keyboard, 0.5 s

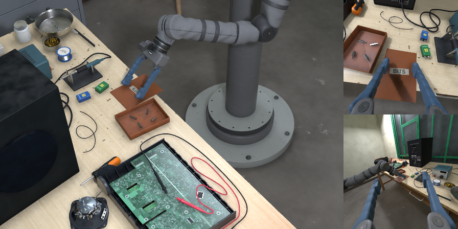R -174 1181 1831, -5 7 -100, -100 -1 5, 124. L -182 1392 1406, -56 71 -42, -60 0 80, 70. Camera 1415, -3 74 68, 100 4 0

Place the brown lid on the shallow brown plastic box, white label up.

L> d14 r13 w10 e1 z40
